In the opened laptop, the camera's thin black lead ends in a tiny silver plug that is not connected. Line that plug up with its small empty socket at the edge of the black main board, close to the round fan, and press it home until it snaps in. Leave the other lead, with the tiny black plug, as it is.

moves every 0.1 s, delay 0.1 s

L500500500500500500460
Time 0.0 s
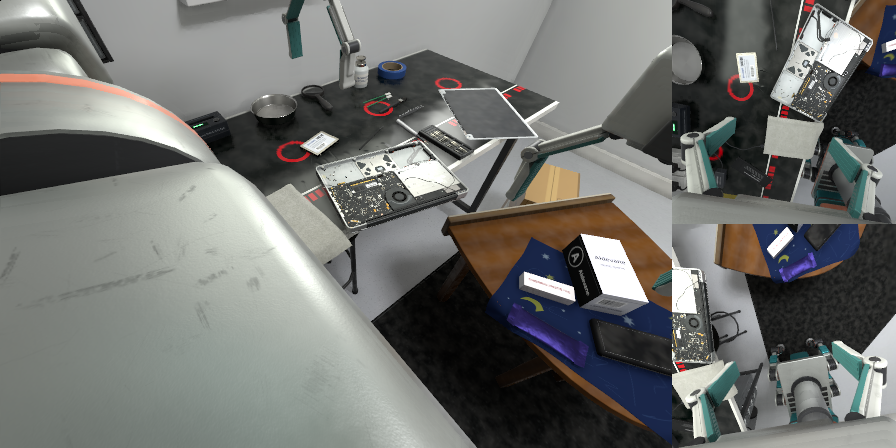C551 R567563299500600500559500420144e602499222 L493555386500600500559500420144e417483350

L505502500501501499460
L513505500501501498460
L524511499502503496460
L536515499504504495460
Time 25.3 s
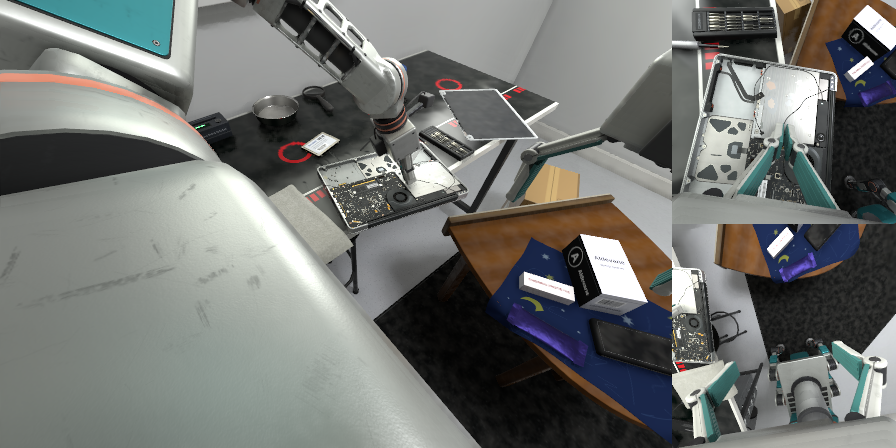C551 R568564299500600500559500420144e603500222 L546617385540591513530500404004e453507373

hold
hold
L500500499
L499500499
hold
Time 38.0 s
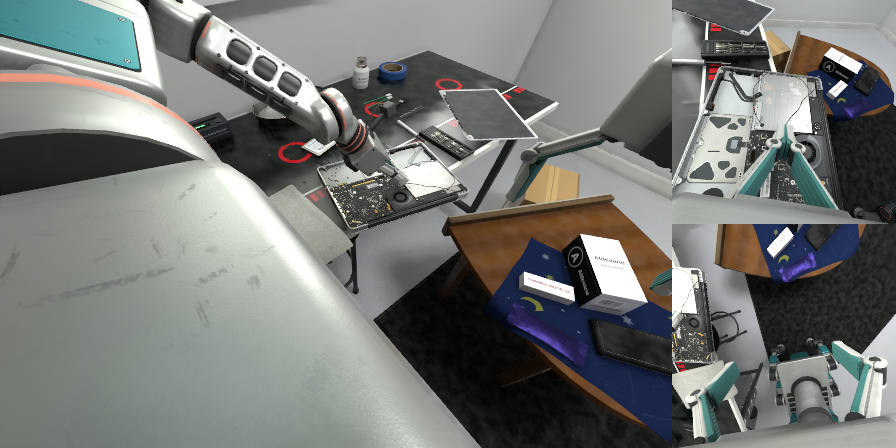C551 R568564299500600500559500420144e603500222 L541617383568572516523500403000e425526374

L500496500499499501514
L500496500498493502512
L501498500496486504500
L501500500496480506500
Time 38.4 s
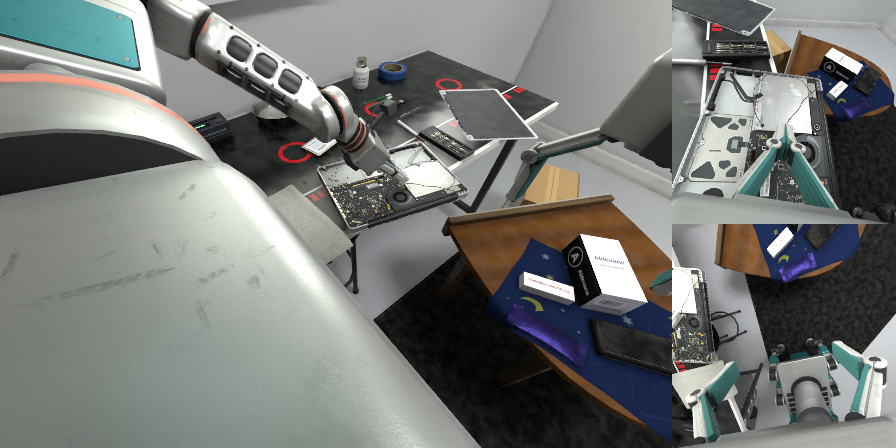C551 R568564299500600500559500420144e603500222 L541616383567573517525499403000e425525374

L502500500495478507500
L502500500495477507500
L502499501495477506500
L501500501495478506500
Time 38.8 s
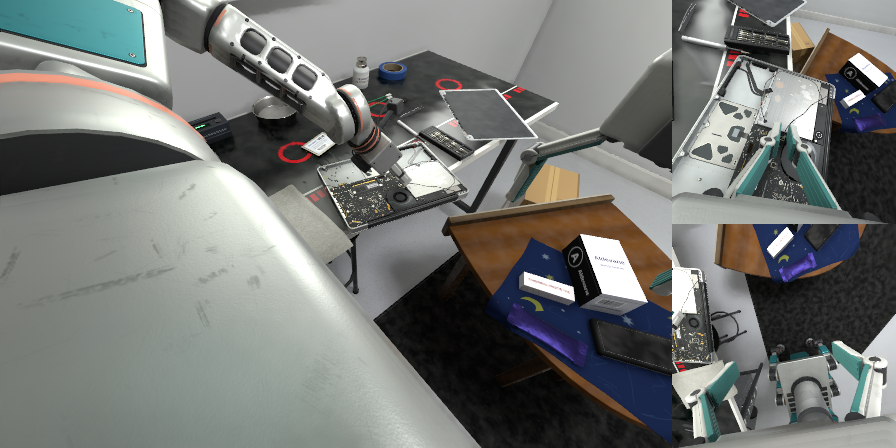C551 R568564299500600500559500420144e603500222 L541616383556578527548497412012e433522376

L501499501495478506500e535484501
L502499500495478507500
L501500500495477507500
L502500500495477507500
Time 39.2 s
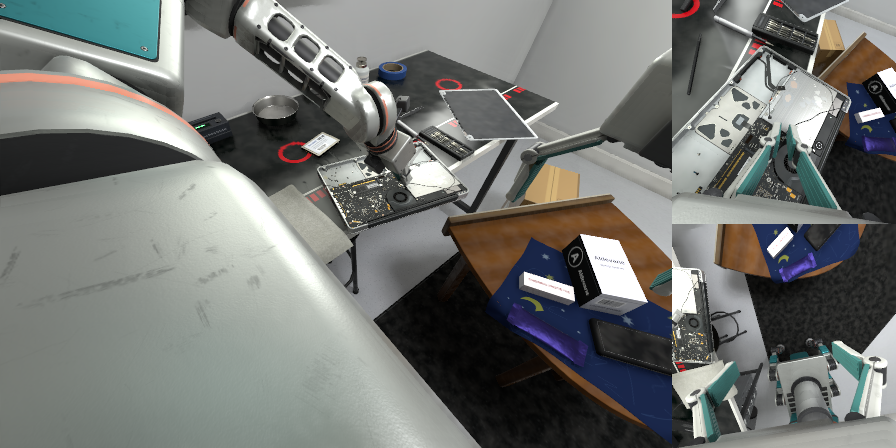C551 R568564299500600500559500420144e603500222 L542616384542584535569496428012e445516376

L501500500495477506500
L501499500495478506500
L501499499495479506500
L501500499496485505500
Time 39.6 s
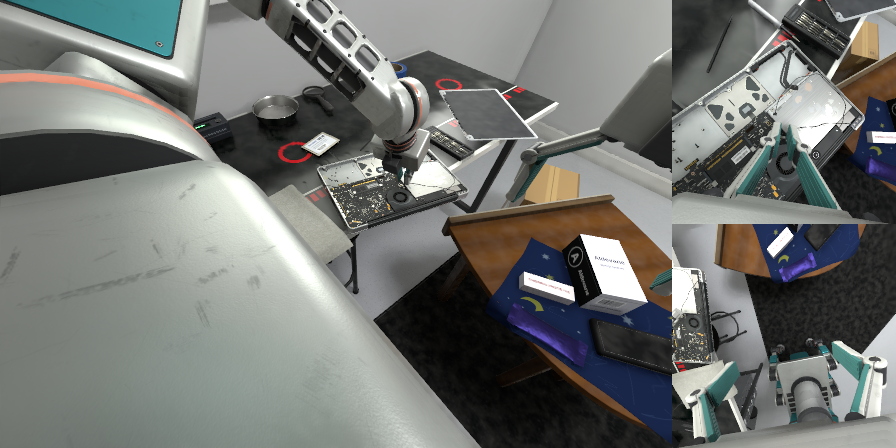C551 R568564299500600500559500420144e603500222 L542616384525589539586498449012e458510374

L501501500
hold
hold
hold
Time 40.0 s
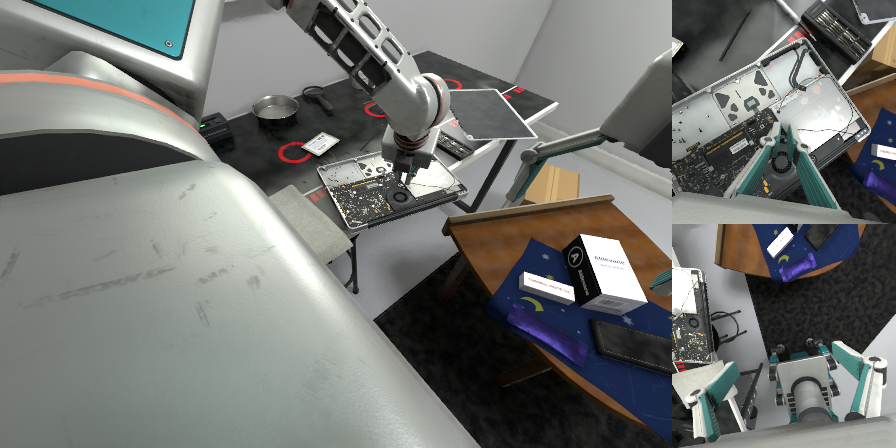C551 R568564299500600500559500420144e603500222 L542616384516591539592500461012e465507372

hold
hold
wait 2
L500500499502500502500e504502500
L501500499503501505500e509503500
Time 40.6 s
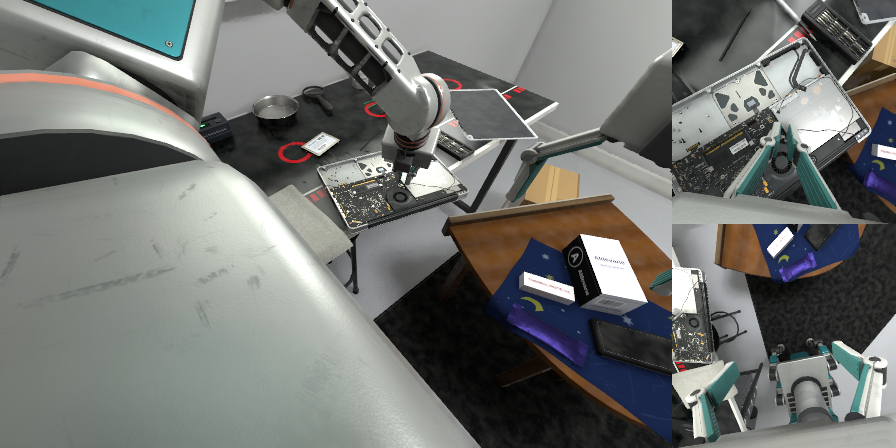C551 R568564299500600500559500420144e603500222 L542616384516591539592500461012e465507372

L502501498503501507500e516505499
L502501499503500508500e516504499
L501502499
L500502499e505509502
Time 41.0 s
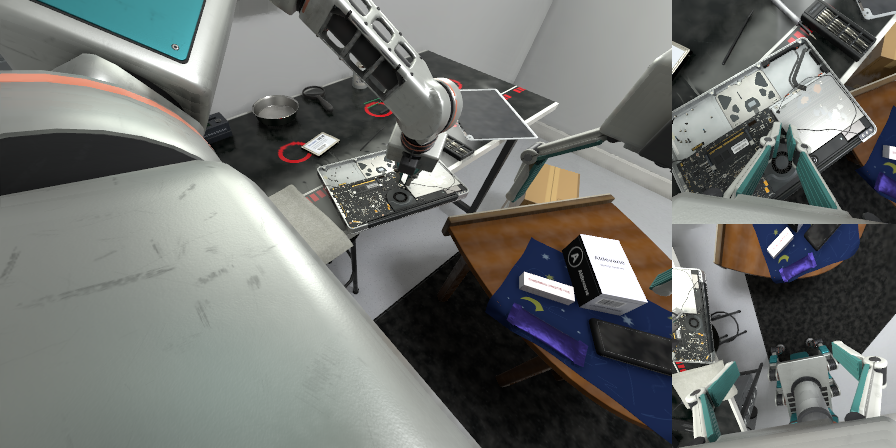C551 R568564299500600500559500420144e603500222 L543616383509590542592509461012e469508372

L499503500e498510504
Le495512505
hold
L500502500
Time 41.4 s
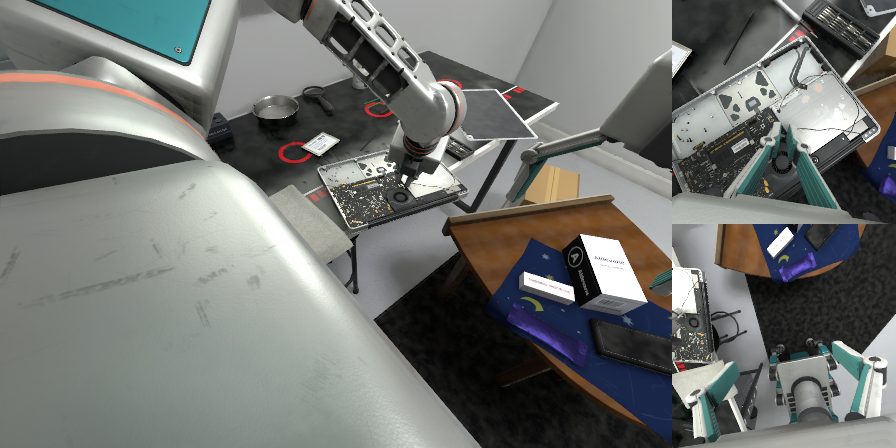C551 R568564299500600500559500420144e603500222 L543617383508590543592510461012e470511373

hold
hold
hold
hold
